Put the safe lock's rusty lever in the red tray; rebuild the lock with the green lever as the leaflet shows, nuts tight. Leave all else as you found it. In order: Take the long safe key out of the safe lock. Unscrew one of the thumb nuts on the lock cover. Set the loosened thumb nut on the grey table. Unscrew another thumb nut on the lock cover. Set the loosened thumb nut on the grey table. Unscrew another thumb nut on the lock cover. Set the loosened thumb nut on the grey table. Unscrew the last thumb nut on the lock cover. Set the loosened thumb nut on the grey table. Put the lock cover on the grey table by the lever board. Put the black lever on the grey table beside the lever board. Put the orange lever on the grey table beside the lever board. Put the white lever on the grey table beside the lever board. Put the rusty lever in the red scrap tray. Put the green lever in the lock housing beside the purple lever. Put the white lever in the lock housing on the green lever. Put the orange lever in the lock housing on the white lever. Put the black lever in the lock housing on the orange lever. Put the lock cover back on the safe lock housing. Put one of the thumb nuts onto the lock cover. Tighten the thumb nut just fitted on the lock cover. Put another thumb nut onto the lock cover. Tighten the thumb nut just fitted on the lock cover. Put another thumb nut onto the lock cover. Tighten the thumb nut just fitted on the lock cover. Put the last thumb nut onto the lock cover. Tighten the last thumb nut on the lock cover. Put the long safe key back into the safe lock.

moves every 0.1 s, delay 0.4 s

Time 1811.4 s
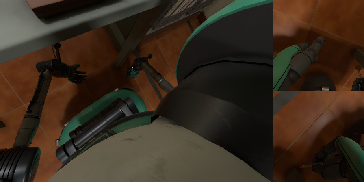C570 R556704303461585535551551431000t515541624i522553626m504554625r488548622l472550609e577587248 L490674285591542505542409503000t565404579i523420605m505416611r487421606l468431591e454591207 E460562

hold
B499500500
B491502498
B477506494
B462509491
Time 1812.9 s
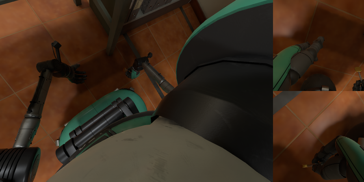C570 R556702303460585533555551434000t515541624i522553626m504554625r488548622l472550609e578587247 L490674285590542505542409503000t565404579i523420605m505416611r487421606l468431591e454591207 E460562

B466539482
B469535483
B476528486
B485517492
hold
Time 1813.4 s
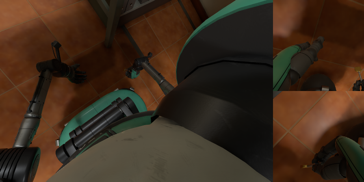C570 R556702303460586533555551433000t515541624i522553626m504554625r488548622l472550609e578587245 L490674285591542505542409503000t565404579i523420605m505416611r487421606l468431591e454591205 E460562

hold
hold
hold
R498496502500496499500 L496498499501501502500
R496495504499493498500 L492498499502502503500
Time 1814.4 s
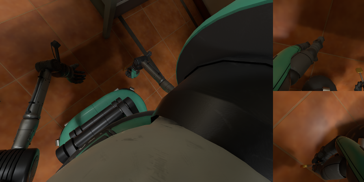C570 R555701303460587529560549437000t515541624i522553626m504554625r488548622l472550609e578587249 L488674284589545504545411501000t565404579i523420605m505416611r487421606l468431591e453591205 E460562

R492492505499488497500 L487497497503504505500
R493492505499488496500 L487497497503504506500
R493492505498488496500 L487497496503504506500
R492492505499488496500 L486497495503504506500
R492492505499487496500 L486497496503504506500
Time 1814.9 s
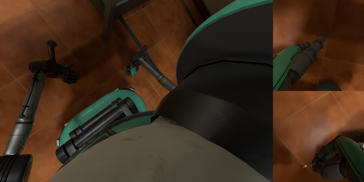C570 R551698306460589520574544449000t515541624i522553626m504554625r488548622l472550609e579587252 L481672282585553501553415494000t565404579i523420605m505416611r487421606l468431591e449591201 E460562

R493491505499486496500 L485496496503505506500
R492490506500486496500 L485496496503505506500
R491491505500486495500e502499510 L484496495503505506500
R491491506500486495500 L485495495503505507500
R492490506500486495500 L484495495503505507500
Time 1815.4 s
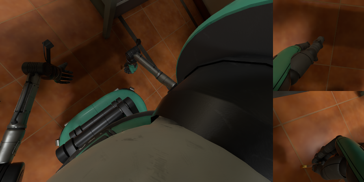C570 R548694308464593508587537467000t515541624i522553626m504554625r488548622l472550609e579587256 L473671280578562498561422485000t565404579i523420605m505416611r487421606l468431591e445591197 E460562

R492490504501485496500 L485496494503505507500
R491490505501485496500 L485496494504505507500
R491490506501485495500 L484496494504505507500
R490490506501484495500 L484496494504505507500e488496490
R491491504502484495500 L484497493504505508500e488495490
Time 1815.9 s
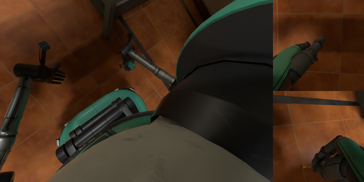C570 R544689310471596500595529491000t515541624i522553626m504554625r488548622l472550609e580587260 L464669277570572494569432475000t565404579i523420605m505416611r487421606l468431591e440590192 E460562

R492491504502484495500 L483497493504505508500
R491491504502484495500 L483496493503505508500
R491491504503484495500 L483495492503506508500
R491490503503484496500 L484495491504506508500
R491490503502484496500 L486495490504506508500
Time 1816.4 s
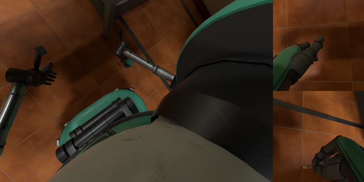C570 R539684312480598495596520519000t515541624i522553626m504554625r488548622l472550609e580587264 L455668274558581494574444464000t565404579i523420605m505416611r487421606l468431591e435588187 E460562

R492491503502483496500e505497509 L486495490504505508500
R492491504502483497500 L486496490504505508500
R492491503501483498500 L485497490504506508500
R492491502501484499500 L485496489504506508500
R493491501501484499500 L485496488504506508500
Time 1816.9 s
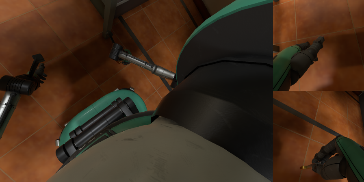C570 R535680314490599495587511548000t515541624i522553626m504554625r488548622l472550609e581586267 L446666270545589494577458453000t565404579i523420605m505416611r487421606l468431591e430585180 E460562

R493491501502483499500 L485496488504505508500
R493492502502483499500t503510496 L486496488504505508500
R494492502501484499500 L486497488504505508500
R494492502501484500500e510492511 L487496488504506508500e490489487
R494492501501483500500 L487496488504506508500
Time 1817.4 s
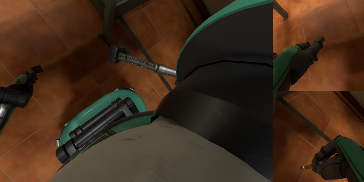C570 R531675315495600495569507572000t515542624i522553626m504554625r488548622l472550609e585583270 L438664264530595497577473442000t565404579i523420605m505416611r487421606l468431591e426581171 E460562

R494492501502483499500 L487496488504506507500
R494492501502484499500 L487497487503505507500
R495493501502485500500 L488497487503505508500
R495493500501485500500 L488497487504505508500
R495493499501485500500 L488497487504505507500
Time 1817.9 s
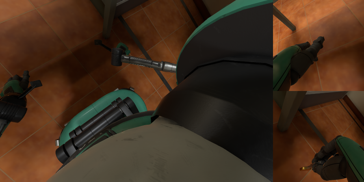C570 R528671316498600497544504590000t515542624i522553626m504554625r488548622l472550609e590579274 L430662258516599501573489433000t565404579i523420605m505416611r487421606l468431591e422575164 E460562

R495493500502485500500 L489497487504505507500
R495494500502485500500 L489497488504505507500
R496494500501485500500 L489497488503505507500
R496494500501485500500e507489511 L489498488503505507500
R496494500502486500500e506489511 L490498489503504507500
